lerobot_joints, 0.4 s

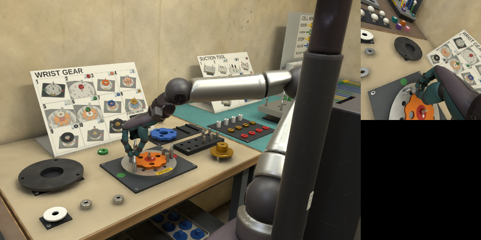R joints 71 47 109 117 -60 47 26, 459 116 922, 6 4 -100, 83 55 7, 2, tips 15 38 124, 24 55 126, 6 55 125, -10 42 56, -22 41 51. Torso joints 499. Base. Camera -242 604 1338, 68 -65 -34, -68 -73 5
{"j1.pos": 70.5, "j2.pos": 46.7, "j3.pos": 109.5, "j4.pos": 116.8, "j5.pos": -60.2, "j6.pos": 46.6, "j7.pos": 25.7, "grip.pos": 2, "thumb_x.pos": 14.7, "thumb_y.pos": 37.7, "thumb_z.pos": 124.1, "index_x.pos": 23.9, "index_y.pos": 55.2, "index_z.pos": 125.7, "middle_x.pos": 6.0, "middle_y.pos": 54.5, "middle_z.pos": 125.2, "ring_x.pos": -10.0, "ring_y.pos": 42.3, "ring_z.pos": 56.0, "little_x.pos": -21.6, "little_y.pos": 41.3, "little_z.pos": 51.1, "t1.pos": 499.2, "forward.pos": 0.0, "left.pos": 0.0, "turn_left.pos": 0.0}

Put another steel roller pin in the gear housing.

{"j1.pos": 73.2, "j2.pos": 47.1, "j3.pos": 109.8, "j4.pos": 120.2, "j5.pos": -63.0, "j6.pos": 42.1, "j7.pos": 27.7, "grip.pos": 0, "thumb_x.pos": 16.6, "thumb_y.pos": 49.3, "thumb_z.pos": 120.1, "index_x.pos": 22.1, "index_y.pos": 48.2, "index_z.pos": 123.3, "middle_x.pos": 5.8, "middle_y.pos": 49.9, "middle_z.pos": 123.0, "ring_x.pos": -10.5, "ring_y.pos": 41.9, "ring_z.pos": 56.4, "little_x.pos": -21.2, "little_y.pos": 41.3, "little_z.pos": 51.2, "t1.pos": 499.2, "forward.pos": -0.1, "left.pos": 0.0, "turn_left.pos": 0.0}
